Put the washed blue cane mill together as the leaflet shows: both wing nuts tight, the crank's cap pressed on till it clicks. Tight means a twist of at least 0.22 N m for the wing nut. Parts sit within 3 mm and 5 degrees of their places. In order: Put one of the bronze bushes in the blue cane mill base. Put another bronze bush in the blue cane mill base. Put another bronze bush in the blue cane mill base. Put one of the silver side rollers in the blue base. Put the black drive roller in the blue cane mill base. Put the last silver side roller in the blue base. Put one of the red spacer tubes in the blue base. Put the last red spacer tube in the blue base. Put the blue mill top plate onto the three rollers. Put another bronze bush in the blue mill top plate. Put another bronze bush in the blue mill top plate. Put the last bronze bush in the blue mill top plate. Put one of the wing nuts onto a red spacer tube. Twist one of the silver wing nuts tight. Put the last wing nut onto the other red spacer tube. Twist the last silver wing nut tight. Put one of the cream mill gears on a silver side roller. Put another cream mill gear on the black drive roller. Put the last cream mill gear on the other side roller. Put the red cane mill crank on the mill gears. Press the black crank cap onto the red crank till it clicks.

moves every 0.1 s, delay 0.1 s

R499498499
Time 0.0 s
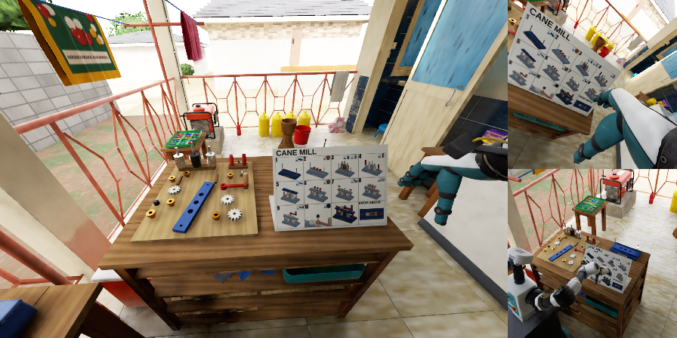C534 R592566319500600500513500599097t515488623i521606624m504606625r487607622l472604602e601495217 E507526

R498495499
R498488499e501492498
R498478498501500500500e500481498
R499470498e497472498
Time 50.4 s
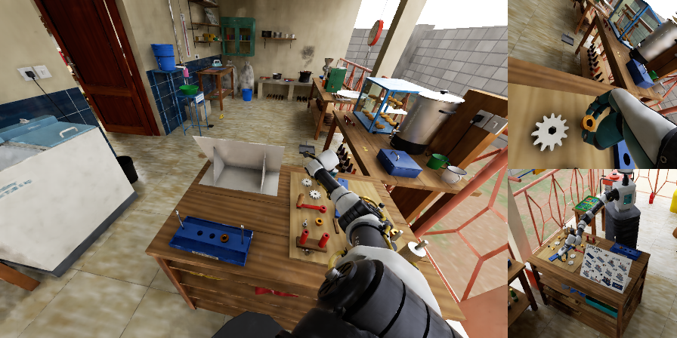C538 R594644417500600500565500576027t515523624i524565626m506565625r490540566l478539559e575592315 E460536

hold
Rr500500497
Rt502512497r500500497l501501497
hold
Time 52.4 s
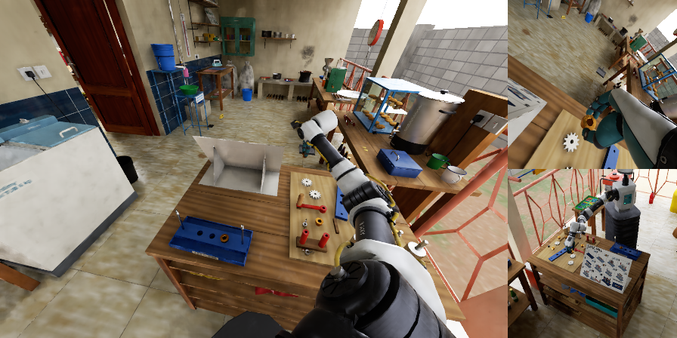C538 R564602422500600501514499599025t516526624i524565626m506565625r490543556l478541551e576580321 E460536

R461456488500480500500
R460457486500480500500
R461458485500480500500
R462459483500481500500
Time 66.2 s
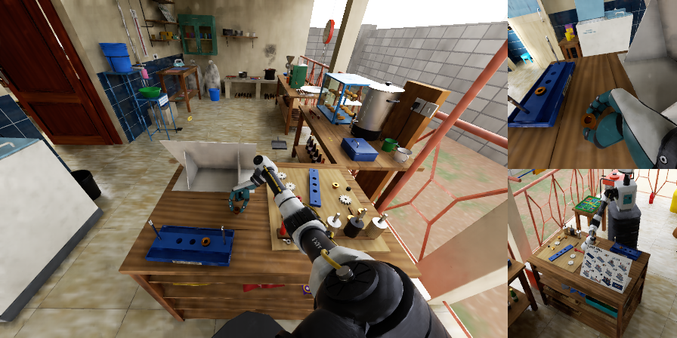C538 R486648370485571431405509529023t514528624i524568625m506563625r489543556l478542551e538605321 E460536

R500502498499500500500t502514496i499490497m500496499
Rt501505499i500497499m500499500
Rt500499500i500501500m500501500
Rt500497500i499503500m500503500
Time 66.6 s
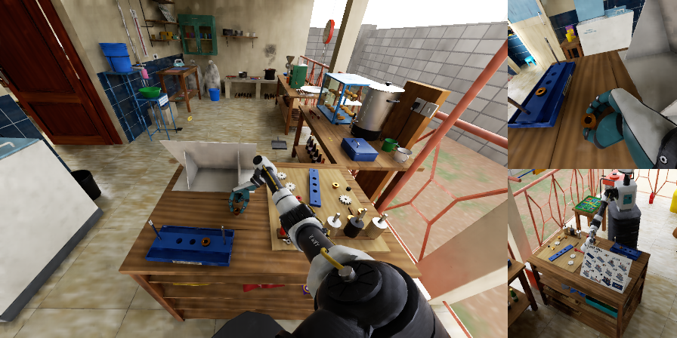C538 R486649370485569429405510529024t514527624i524568625m506563625r489543556l478542551e536604322 E460536

Rt500495500i499505500m500505500
Rt501491500i499509500m500513500r500499502l501498502
Rt501493500i500506500m500511500r500498506l500499503
Ri500502500m500507500r500499504l501498506
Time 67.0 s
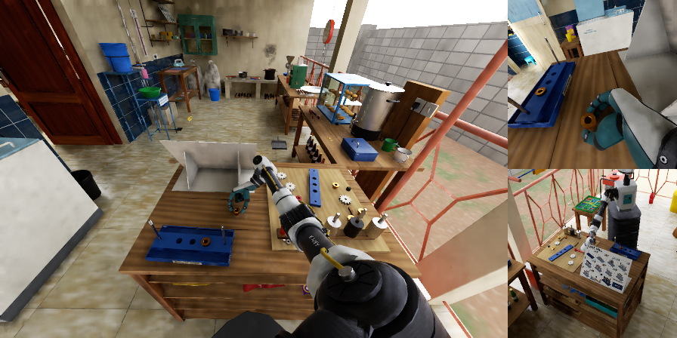C538 R486649370485569429405510529035t514522624i523574625m506569625r490542556l478541551e536604322 E460536

Rt500499500m500501500r500499503l500499504
Rr500500502
Rl500500502
Rr500500502
Rr500500502l501500502
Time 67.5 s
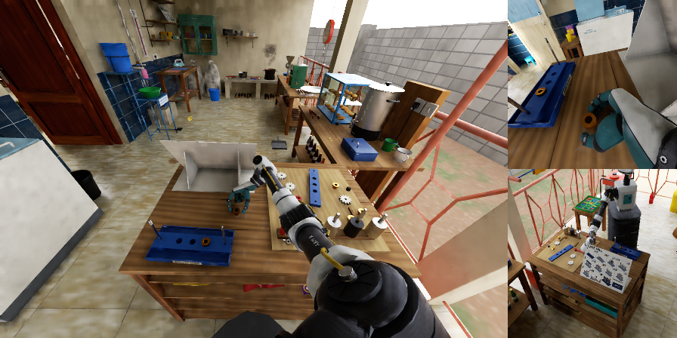C538 R486649370485569429405510529044t515517624i523576625m506576625r490541562l478539557e536604322 E460536

Rr500500502
Rr500500502l501500501
hold
R501494500l500500501
R501486504r500499501
R501480506501500500500
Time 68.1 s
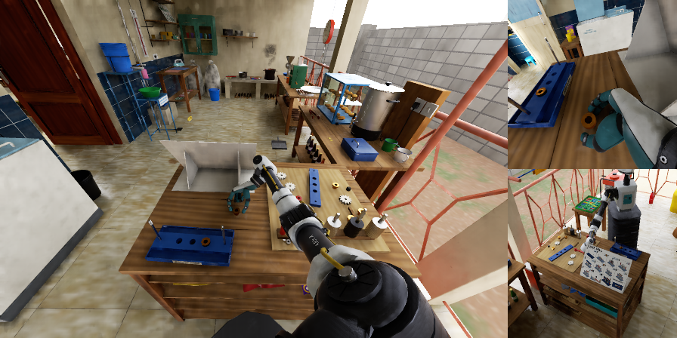C538 R487648370485569429405510529044t515517624i523576625m506576625r490541565l479539559e536604322 E460536

R501480506503499499500
R501482504507499499500
R501485501512499498500
R501488498516500497500
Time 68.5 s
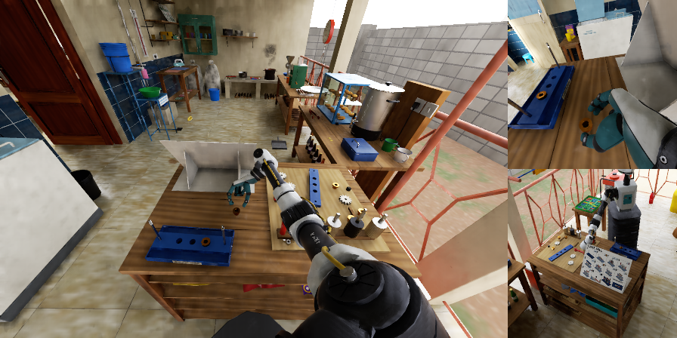C538 R487641373487573433405509529044t515517624i523576625m506576625r490540566l478539560e537602323 E460536

R500489497518500497500
R499491497519499497500
R499492496519499497500
R499493496519499496500
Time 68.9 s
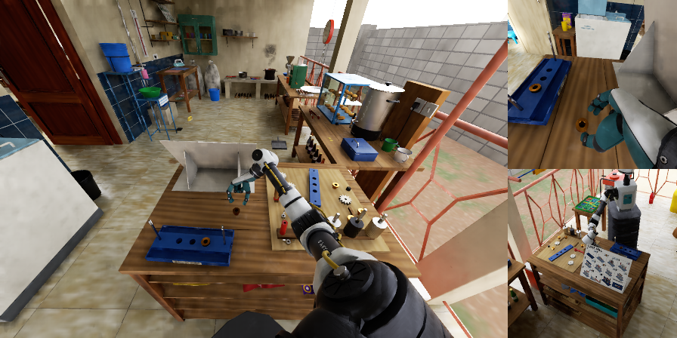C538 R487638373491588454405506530044t515517624i523576625m506576625r490540566l478539560e545606319 E460536

R499493495519499496500
R499493495517499497500
R499494496514499498500
R500495497513499498500
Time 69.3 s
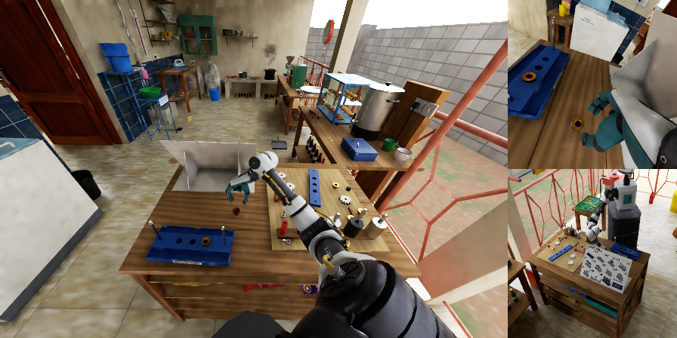C538 R487637373496597477405503530044t515517624i523576625m506576625r490540566l478539560e551610314 E460536

R500496497512499498500
R500496497512499498500
R499496497512499498500
R498500495510498498500i500501500m500501500
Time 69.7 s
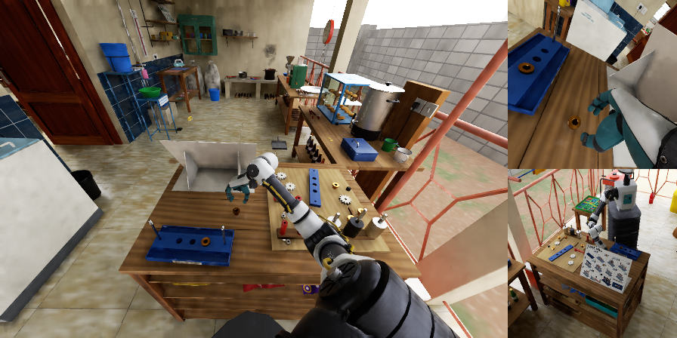C538 R487636373499600493404501529044t515518624i523576625m506576625r490540566l478539560e555612310 E460536

R497507490506495499500
R496512488502493500500
R496513487500491500500
R497510490500493500500
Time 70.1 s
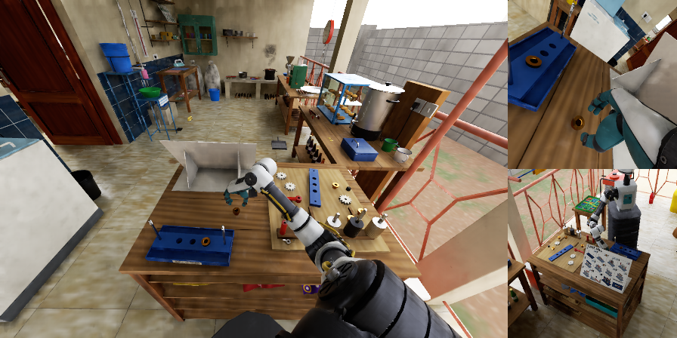C538 R486639370500600500402500522045t515518624i523577625m506577625r490540566l478539560e555615307 E460536

hold
R499500498500499500500
R499498499
hold
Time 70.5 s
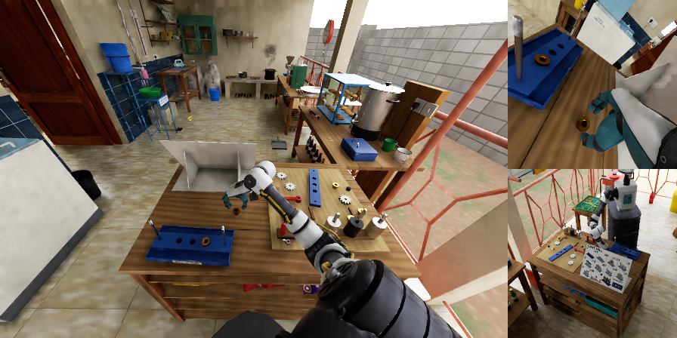C538 R485641369500600500401500517045t515518624i523577625m506577625r490540566l478539560e555616305 E460536

hold
hold
R500504499
R500510499
R500515498
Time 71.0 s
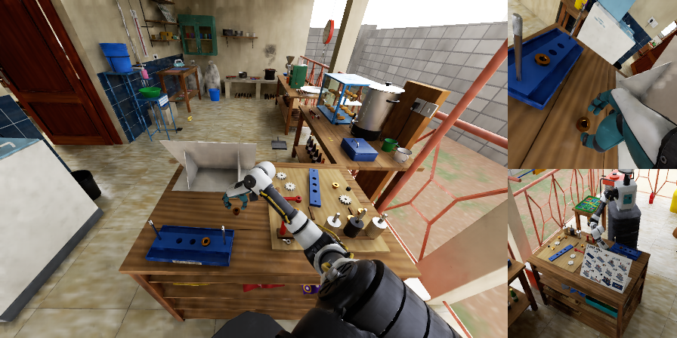C538 R485643369500600500401500517045t515518624i523577625m506577625r490540566l478539560e554616305 E460536

R499514499
R499509499
hold
hold
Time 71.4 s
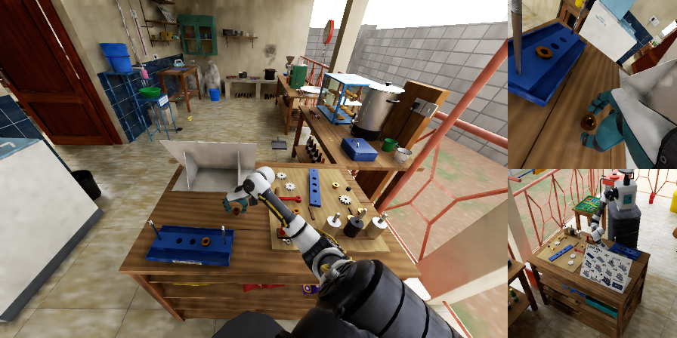C538 R485648369500600500401500517045t515518624i523577625m506577625r490540566l478539560e553618303 E460536

Rt500505500i500495500m500495500
hold
Ri500495500m500495500
Rt500504500i500495500m500495500
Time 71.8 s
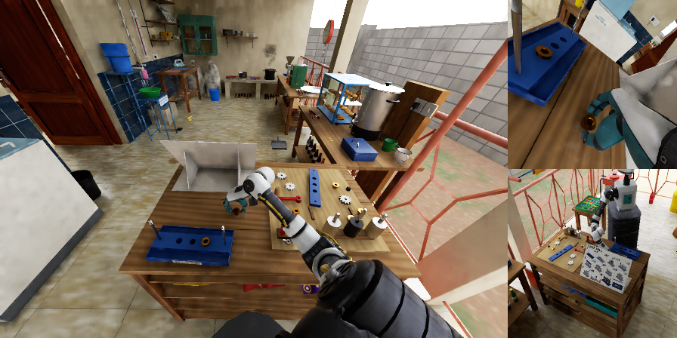C538 R485648369500600500401500517036t515521624i523572625m506572625r490540566l478539560e553618303 E460536

Ri500495500m500495500
Rt500503500i500495500m500495500
Rt500504500i500495500m500495500
Rt500499500i500495500m500498500
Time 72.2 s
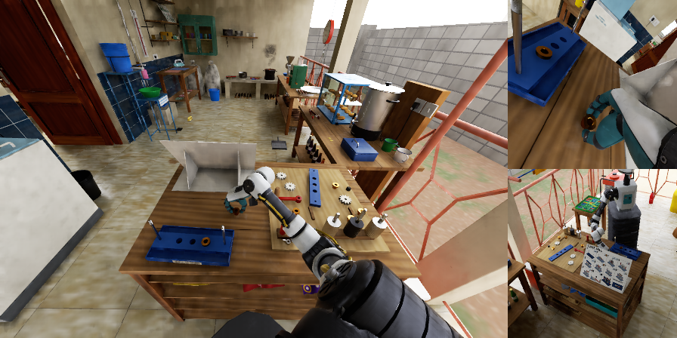C538 R485648369500600500401500517029t515524624i523567626m506567625r490540566l478539560e553618303 E460536

Rt500503499i500498499m500499499
Rt501510498i500497499m500497499r500501498l501500498
Rt501514497i499497498m500496498r500500497
Rt501510498i499497499l501500497
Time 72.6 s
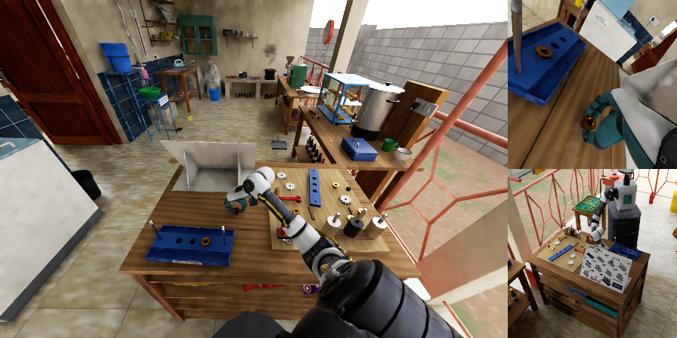C538 R485648369500600500401500517027t515525624i524566625m506566625r490540565l479539559e553618303 E460536

Rt501510498i499495499m500495498r500500497
Rr500500497l501500497
hold
Rr500500497l500500498
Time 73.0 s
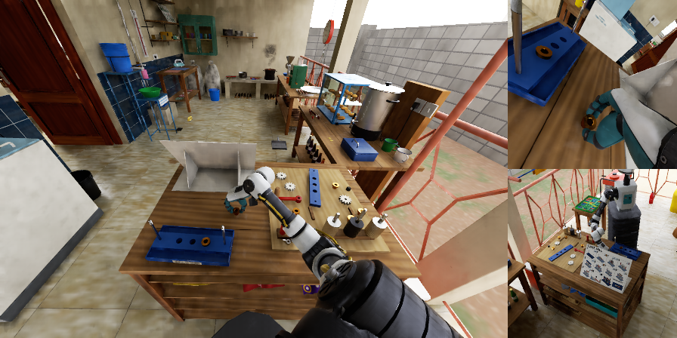C538 R485648369500600500401500517026t515525624i523566625m507566625r490540561l479539556e553618303 E460536

Rl500500498
hold
R500497498r500501498l500501498
R500494498
R500487498500503500500
